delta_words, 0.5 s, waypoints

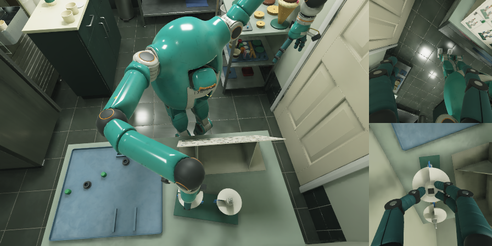R -2 672 127, 0 100 1, 18 -1 98, 16, tips 0 -18 145, 12 15 147, -12 16 146. L 435 579 695, 0 100 0, -83 0 -55, 126, tips 0 75 145, 12 -74 147, -12 -74 147. Base. Camera 939, -3 86 51, 100 3 0

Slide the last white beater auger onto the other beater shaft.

R right 1 down 12 close 15t500515494i500489496m500489496 B500500500
